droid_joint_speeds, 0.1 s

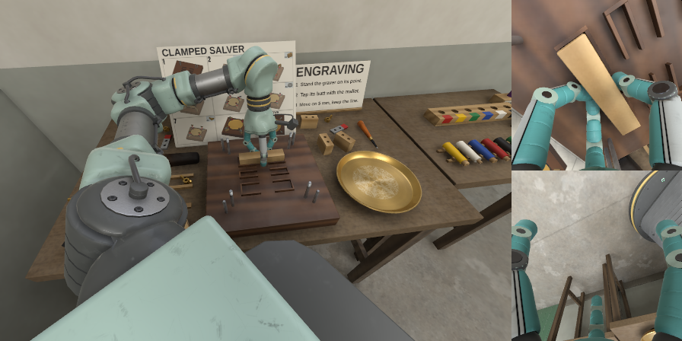R joints 92 104 -65 125 -133 147 55, 222 -501 967, 0 0 -100, 0 100 0, 142, tips 0 -82 147, 71 41 147, -71 41 147. L joints 58 71 -50 112 -128 124 -130, 388 370 849, -8 -18 -98, -58 -79 19, 18, tips 0 29 147, 5 -9 139, -6 -9 140. Torso joints 256. Base. Head 47 49. Camera 75 57 1289, 45 49 -75, 74 -68 0

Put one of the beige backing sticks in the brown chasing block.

[0.00, 0.00, 0.00, 0.00, 0.00, 0.00, 0.00, 0.00, 0.000, 0.000, 0.000, 0.000, 0.000, 0.000, 0.000, 0.000, 0.000, -0.01, 0.01, 0.01, 0.01, 0.01, -0.01, 0.01, 0.86, 0.000, 0.022, -0.001, 0.016, -0.005, 0.001, -0.016, -0.009, 0.000, 0.000, 0.000, 0.000, 0.00, 0.00, 0.00]
